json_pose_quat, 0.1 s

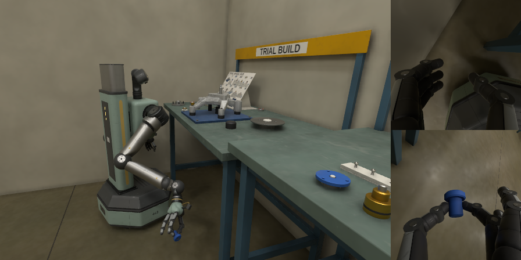R -122 -685 291, -48 -58 -66, -78 -6 62, 19, tips 0 -20 144, 23 78 145, 0 17 146, -23 78 145. L 307 300 339, 21 3 -98, 15 -99 0, 44, tips 0 32 145, 23 -30 146, 0 -30 146, -23 -30 146. Base. Camera -641 -1437 1088, 62 73 -28, 76 -65 1
{"right": {"position": [-0.122, -0.685, 0.291], "rotation": [0.413, 0.727, -0.548, -0.019], "gripper": 0.019, "thumb": [0.000, -0.020, 0.144], "index": [0.023, 0.078, 0.145], "middle": [0.000, 0.017, 0.146], "ring": [-0.023, 0.078, 0.145]}, "left": {"position": [0.307, 0.300, 0.339], "rotation": [0.006, -0.991, -0.077, -0.108], "gripper": 0.044, "thumb": [0.000, 0.032, 0.145], "index": [0.023, -0.030, 0.146], "middle": [0.000, -0.030, 0.146], "ring": [-0.023, -0.030, 0.146]}, "base": [0.000, 0.000, 0.000]}

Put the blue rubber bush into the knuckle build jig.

{"right": {"position": [-0.122, -0.685, 0.313], "gripper": 0.004, "thumb": [0.000, -0.006, 0.139], "index": [0.023, 0.079, 0.145], "middle": [0.000, -0.004, 0.137]}, "left": {"position": [0.307, 0.300, 0.360], "index": [0.023, -0.030, 0.147], "middle": [0.000, -0.030, 0.147], "ring": [-0.023, -0.030, 0.147]}}
